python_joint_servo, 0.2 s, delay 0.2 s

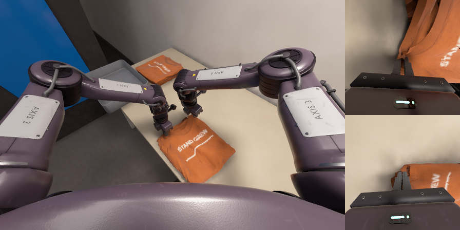R joints 95 10 -122 78 -73 -3 28, 532 -133 71, 15 -28 -95, -77 -64 7, 2. L joints 90 15 -122 86 -54 12 111, 439 33 17, -13 -11 -99, -76 -63 17, 8. Torso joints 753. Base. Head 0 55. Camera 113 -12 656, 58 1 -82, 0 -100 -1
right.servo_j([1.658, 0.176, -2.124, 1.357, -1.281, -0.053, 0.486])
right.gripper.move(0.002)
left.servo_j([1.570, 0.265, -2.134, 1.493, -0.941, 0.207, 1.942])
left.gripper.move(0.008)
torso.move(0.753)
base.move(0.000, 0.000, 0.000)
head.move(0.000, 0.961)

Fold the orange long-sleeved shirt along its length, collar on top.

right.servo_j([1.663, 0.179, -2.121, 1.363, -1.284, -0.052, 0.488])
right.gripper.move(0.000)
left.servo_j([1.632, 0.260, -2.138, 1.590, -0.967, 0.142, 2.026])
torso.move(0.751)
